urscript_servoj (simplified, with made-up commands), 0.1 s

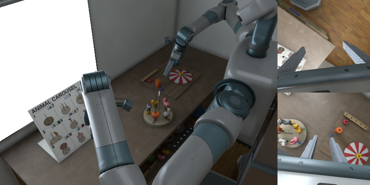R joints 92 63 -103 136 -114 71 62, 503 -274 962, 31 9 -94, 27 -96 -1, 42. L joints 105 86 -78 125 107 -111 75, 384 481 1154, 0 0 -100, -55 83 0, 128. Torso joints 746. Base. Camera 19 877 1818, 39 -67 -63, -86 -50 -1
right: servoj([1.6046, 1.1031, -1.7986, 2.3711, -1.9975, 1.2457, 1.0739])
right: rq_move(172)
left: servoj([1.8316, 1.5026, -1.3640, 2.1767, 1.8620, -1.9343, 1.3146])
left: rq_move(0)
set_torso([0.746])
set_base([0.000, 0.000, 0.0000])

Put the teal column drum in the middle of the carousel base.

right: servoj([1.5906, 1.2521, -1.8422, 2.2545, -1.9686, 1.1238, 0.7780])
left: servoj([1.8316, 1.5015, -1.3641, 2.1765, 1.8616, -1.9354, 1.3152])
set_base([0.000, 0.000, -0.0004])
